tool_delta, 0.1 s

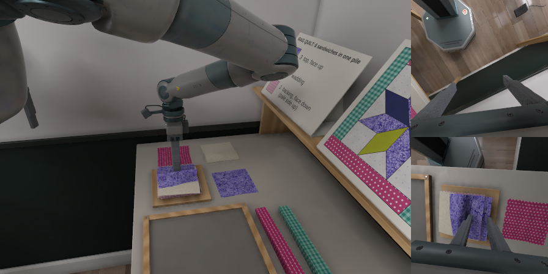R -92 551 736, 2 99 -14, -13 15 98, 39. L -604 405 767, 0 100 0, -99 0 15, 128. Base. Camera 598, 1 51 86, 100 -1 0

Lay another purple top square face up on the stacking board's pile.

R500501502500500500500 L500500500500500500500 B500500500
